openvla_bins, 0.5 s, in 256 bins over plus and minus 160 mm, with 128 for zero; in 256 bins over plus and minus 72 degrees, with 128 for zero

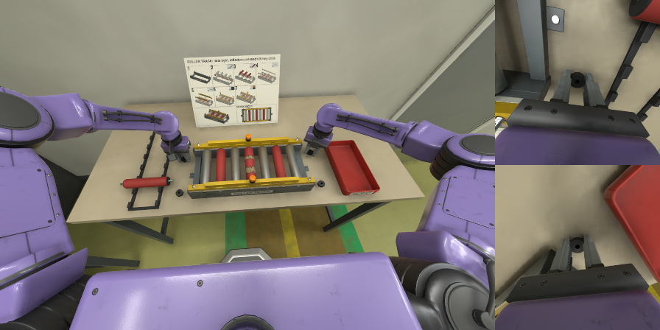R 286 -60 749, 0 54 84, 88 39 -25, 25. L -279 -27 728, 0 54 84, -100 3 -2, 27. Base. Head -4 57. Camera 612, 0 -54 -84

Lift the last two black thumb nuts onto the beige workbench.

128 128 128 128 128 129 109 128 127 128 128 128 128 108 128 128 128 128 128
